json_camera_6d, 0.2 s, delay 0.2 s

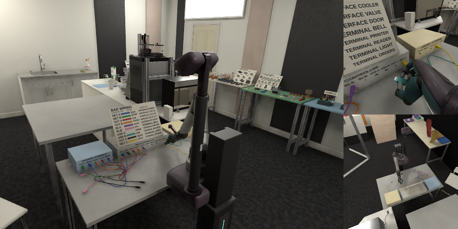R -52 231 1752, -68 66 33, 15 -32 94, 4, tips 18 33 106, 18 59 109, 6 45 62, -10 43 56, -22 42 51. Base. Camera 901, 4 -94 -34
{"arm": {"position": [-0.052, 0.231, 1.752], "rotation": [-0.720, -0.684, -0.114, 0.152, -0.316, 0.936], "gripper": 0.004, "thumb": [0.018, 0.033, 0.106], "index": [0.018, 0.059, 0.109], "middle": [0.006, 0.045, 0.062], "ring": [-0.010, 0.043, 0.056], "little": [-0.022, 0.042, 0.051]}, "base": [0.000, 0.000, 0.000]}

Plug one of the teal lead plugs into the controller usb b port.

{"arm": {"position": [-0.066, 0.230, 1.755], "rotation": [-0.697, -0.717, 0.009, 0.315, -0.296, 0.902], "gripper": 0.000, "thumb": [0.019, 0.045, 0.100], "index": [0.021, 0.047, 0.102], "middle": [0.006, 0.045, 0.062], "ring": [-0.010, 0.043, 0.055], "little": [-0.022, 0.042, 0.051]}, "base": [0.000, 0.000, 0.000]}
